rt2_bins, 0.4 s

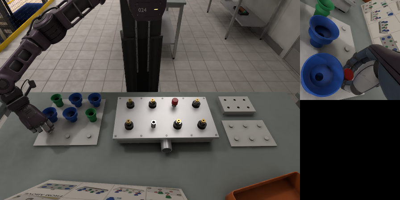R 502 -461 31, -1 0 -100, 70 72 -1, 18, tips 13 23 104, 20 54 105, 5 53 105, -8 33 49, -18 33 44. Base. Camera 914 -160 583, -65 15 -74, 19 98 3

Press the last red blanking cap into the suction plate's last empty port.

0 128 128 151 128 128 128 246 128 130 127 128 128 128 128 127 128 127 129 127 128 128 128 128 128 128
